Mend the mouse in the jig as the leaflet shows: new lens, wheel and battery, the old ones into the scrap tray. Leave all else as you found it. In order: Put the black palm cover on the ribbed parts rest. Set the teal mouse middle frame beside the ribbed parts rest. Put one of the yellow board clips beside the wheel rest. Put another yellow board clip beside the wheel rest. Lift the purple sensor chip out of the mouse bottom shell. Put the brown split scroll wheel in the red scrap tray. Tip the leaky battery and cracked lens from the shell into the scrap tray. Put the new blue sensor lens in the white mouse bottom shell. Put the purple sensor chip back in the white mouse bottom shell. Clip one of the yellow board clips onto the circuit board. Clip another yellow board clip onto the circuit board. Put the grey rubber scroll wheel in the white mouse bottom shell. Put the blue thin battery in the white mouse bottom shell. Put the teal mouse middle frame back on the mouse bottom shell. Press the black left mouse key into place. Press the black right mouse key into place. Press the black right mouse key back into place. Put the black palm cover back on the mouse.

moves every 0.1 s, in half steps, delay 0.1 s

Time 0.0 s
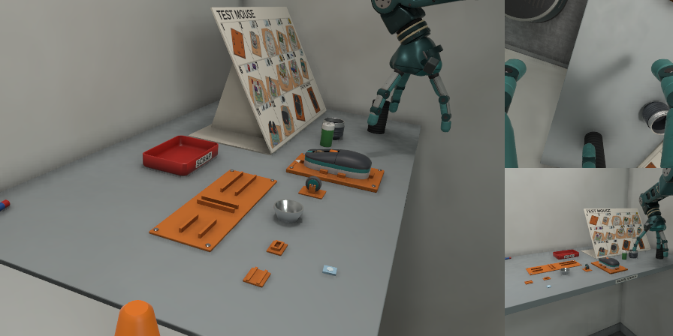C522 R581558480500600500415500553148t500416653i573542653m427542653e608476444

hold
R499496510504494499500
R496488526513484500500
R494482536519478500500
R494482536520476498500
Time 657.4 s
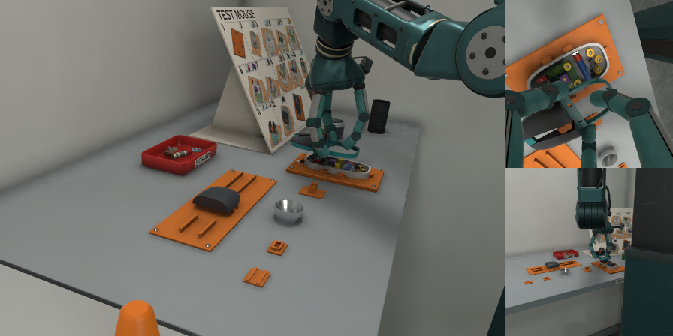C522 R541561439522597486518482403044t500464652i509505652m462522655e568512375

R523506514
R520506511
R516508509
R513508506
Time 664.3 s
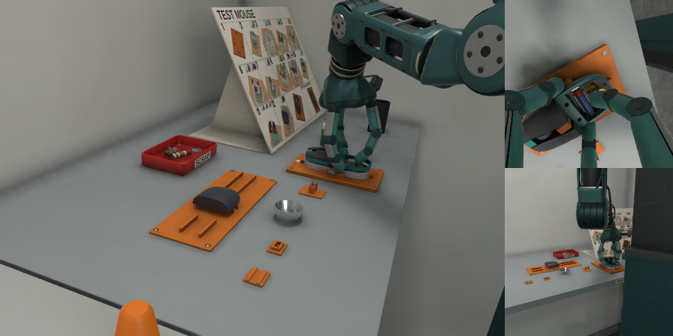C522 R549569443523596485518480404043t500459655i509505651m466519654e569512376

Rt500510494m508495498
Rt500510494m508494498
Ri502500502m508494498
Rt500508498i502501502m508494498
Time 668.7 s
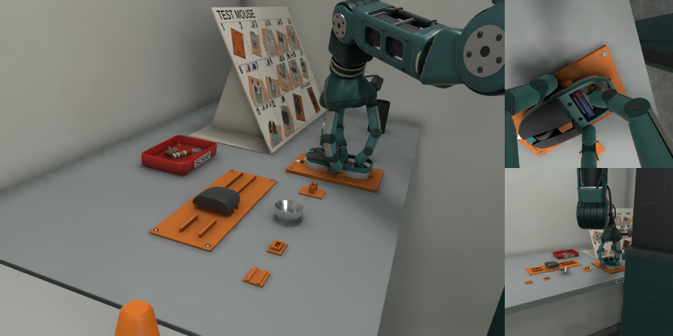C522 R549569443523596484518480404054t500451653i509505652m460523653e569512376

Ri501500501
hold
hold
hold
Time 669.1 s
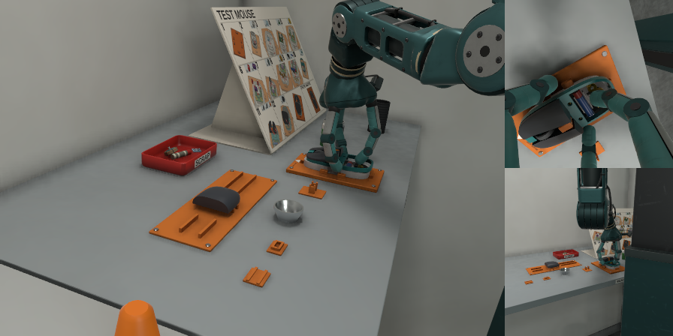C522 R549569443523596485518480404054t500451653i509505653m459524653e569512376

Ri500500499
hold
Ri500500499
Ri500500499
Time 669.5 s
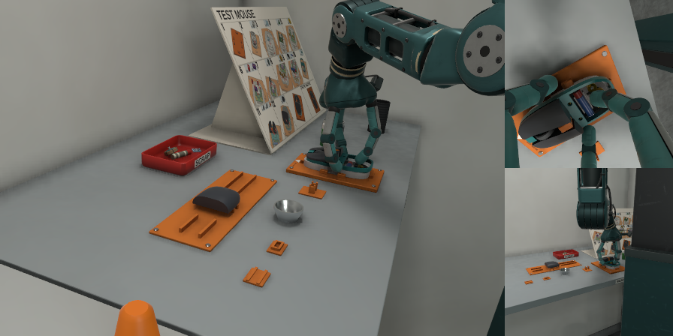C522 R549569443523596484518480404054t500451653i509505652m459524653e569512376

hold
Ri500500501
hold
hold
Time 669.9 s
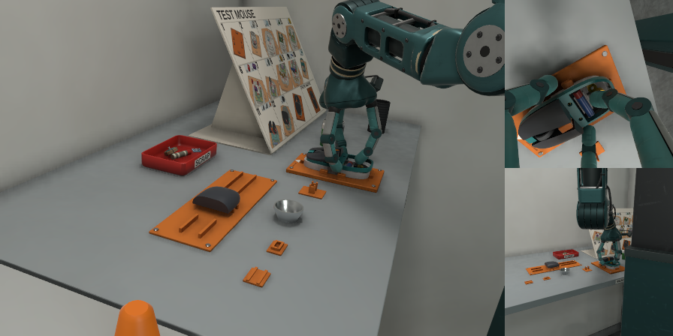C522 R549569443523596484518480404054t500451653i509505652m459524653e569512376

hold
hold
hold
hold
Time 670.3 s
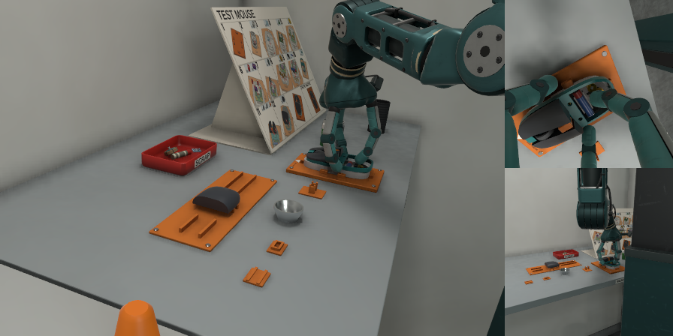C522 R549569443523596484518480404054t500451653i509505652m459524653e569512376

Ri501500501
hold
hold
hold
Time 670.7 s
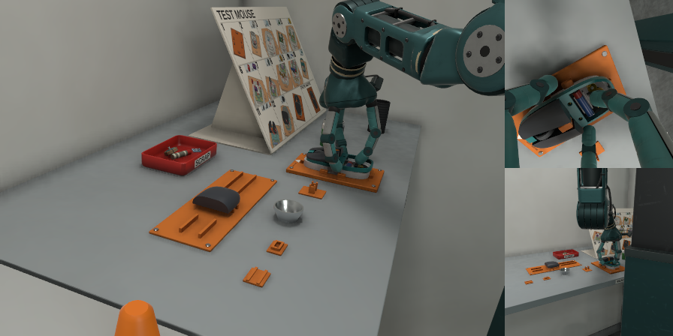C522 R549569443523596484518480404054t500451653i509505653m459524653e569512376

Ri500500499
hold
Ri500500499
hold
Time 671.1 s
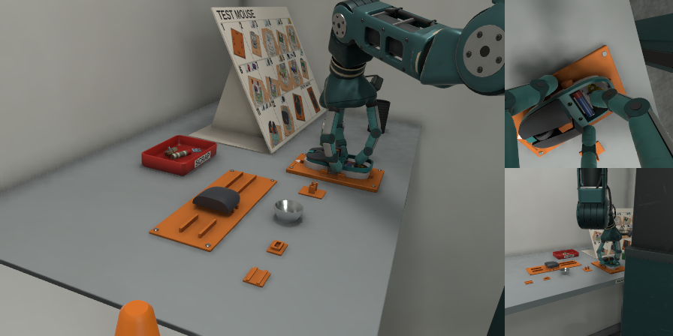C522 R549569443523596484518480404054t500451653i509505652m459524653e569512376

hold
hold
Ri500500501
Ri500500502
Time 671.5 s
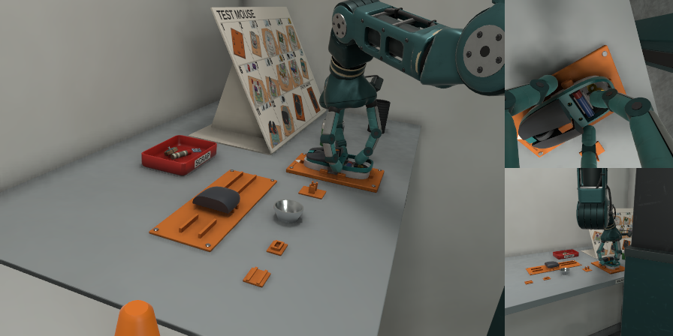C522 R549569443523596484518480404054t500451653i509505652m459524653e569512376

hold
hold
hold
hold
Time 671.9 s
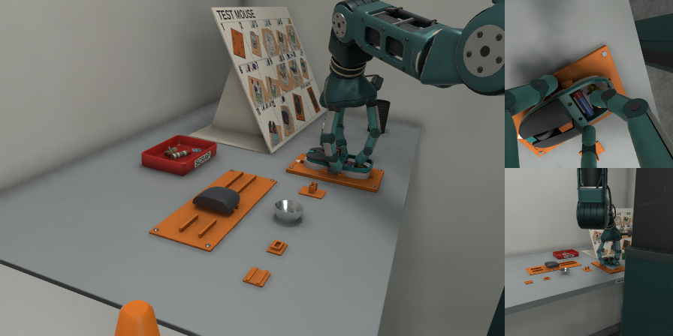C522 R549569443523596485518480404054t500451653i509505653m459524653e569512376

Ri500500499
Ri501500498
Ri502501498
hold
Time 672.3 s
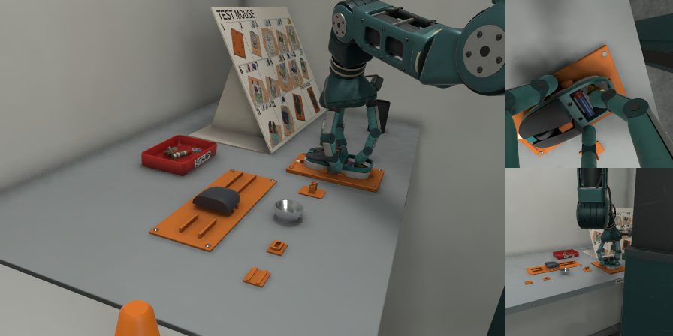C522 R549569443523596484518480404054t500451653i508505652m459524653e569512376

Ri501500500m499500499
Ri500500501
hold
Ri499499501
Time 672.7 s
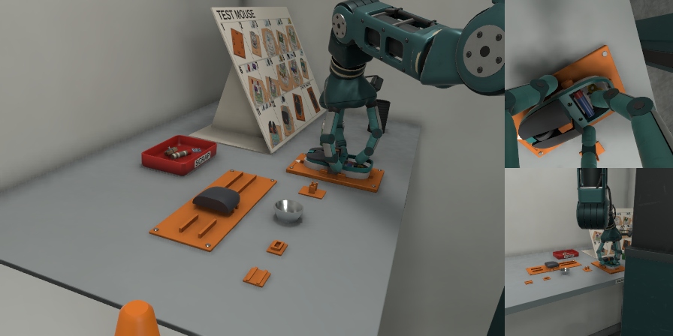C522 R549569443523596484518480404055t500451653i510506652m459524653e569512376

hold
hold
Ri499499500
Ri498499500
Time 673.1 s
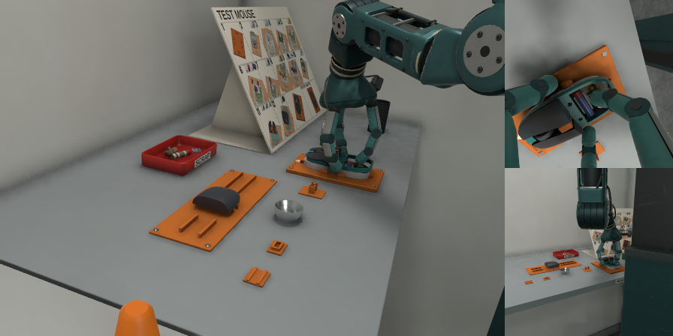C522 R549569443523596484518480404055t500451653i509505653m459524652e569512376

hold
hold
Ri498499499
hold
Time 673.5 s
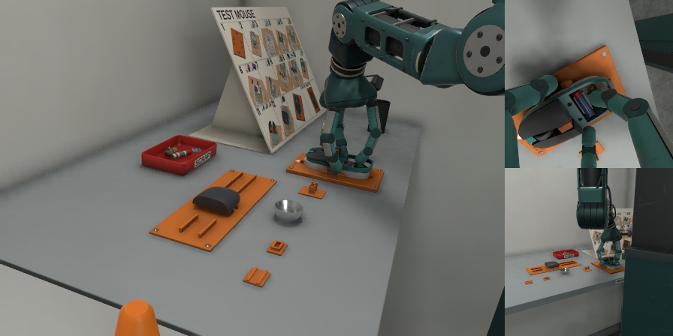C522 R549569443523596484518480404054t500451653i509505653m459524652e569512376

Ri499499498
hold
Ri501501499
Ri502501500
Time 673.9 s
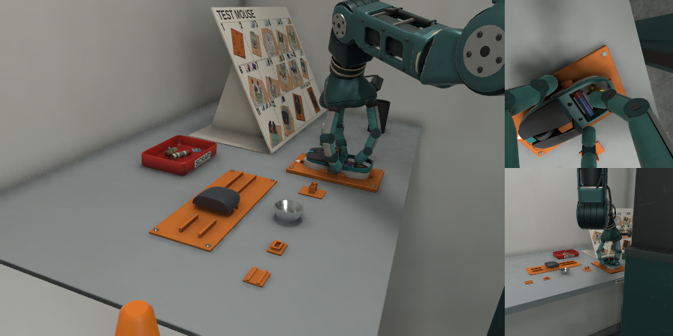C522 R549569443523596484518480404054t500451653i508505652m459524652e569512376

Ri502501501
hold
Ri500500501
R501498498502500501500
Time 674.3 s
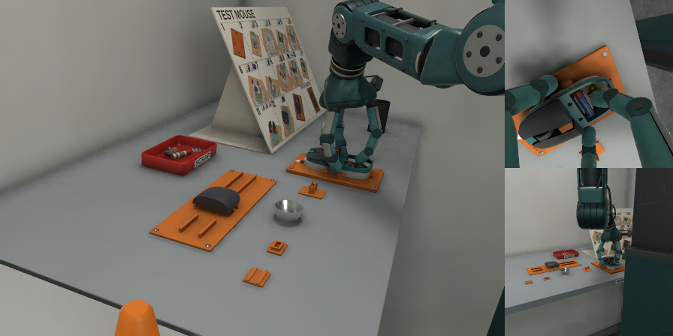C522 R549569443523596484518480404055t500451653i510506652m459524652e569512376

R499498497506502500500i498499501
R497498497508504501500
R497498497510504501500i499499500
R497500497510504501500i499499499
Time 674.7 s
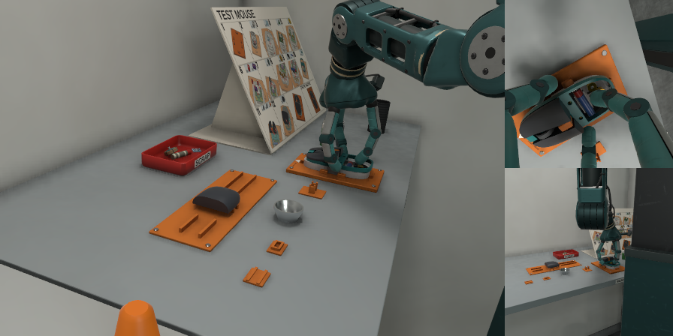C522 R549569443522597488517484403055t500451653i509505653m459524652e569512374

R499500497508504501500i500500498
R499500497504504499500
R498500499503502499500
hold
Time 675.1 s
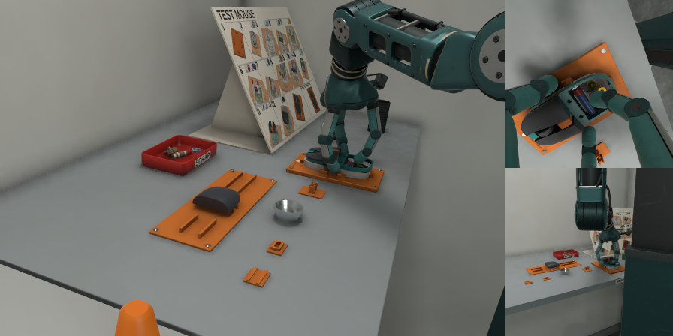C522 R548569443521597493514490401054t500451653i508505652m459524652e571512372

Ri500500501
hold
hold
hold
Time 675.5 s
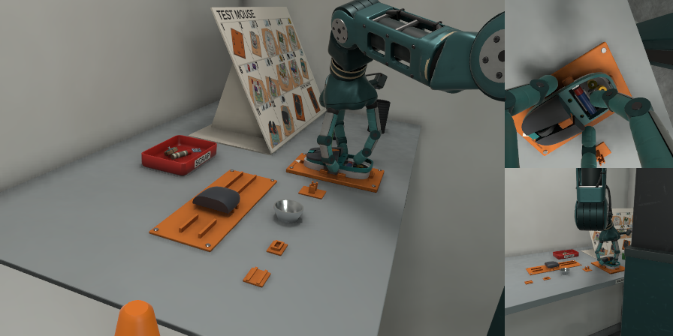C522 R548569443522597493514490401055t500451653i509505652m459524652e571512372

hold
hold
hold
hold
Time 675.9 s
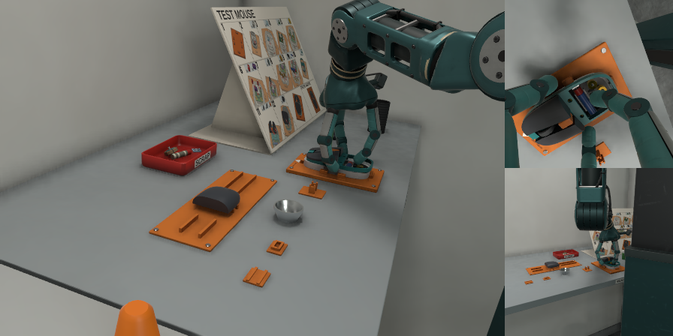C522 R548569443522597493514490401055t500451653i509505653m459524652e571512372

hold
hold
hold
hold
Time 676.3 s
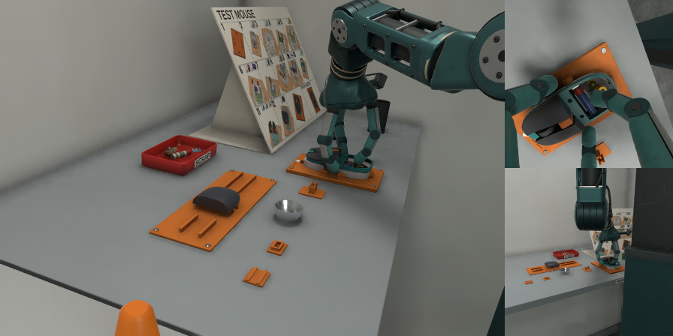C522 R548569443522597493514490401055t500451653i509505653m459524652e571512372

hold
hold
hold
hold
